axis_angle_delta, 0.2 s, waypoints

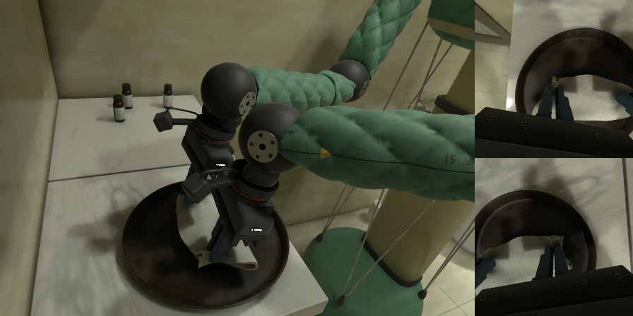R 867 99 55, 26 2 -97, 5 -100 0, 5. L 861 232 54, 26 -2 -97, -9 -100 0, 8. Camera 997 510 437, -39 -74 -56, -92 38 14

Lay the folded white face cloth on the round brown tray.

right position: 0.0 0.0 -0.2; rotation: -0.49 0.87 -0.08 0.2; gripper: 0.4
left position: 0.0 0.0 -0.2; rotation: 0.86 -0.29 -0.42 0.4; gripper: 0.5
